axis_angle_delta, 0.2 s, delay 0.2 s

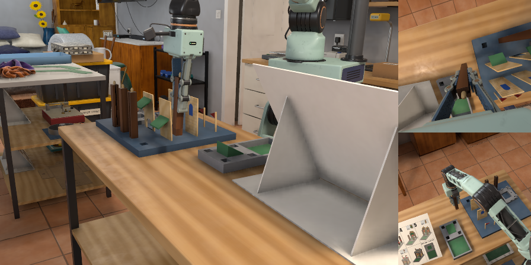R 642 -21 970, 3 -5 -100, -30 -95 4, 19. Base. Camera 1335 655 1183, -72 -63 -29, -66 75 1

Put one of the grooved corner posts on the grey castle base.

position: -1.6 9.6 0.4; rotation: -0.87 -0.47 -0.10 2.5; gripper: 0.0
base: 0.0 0.0 0.0
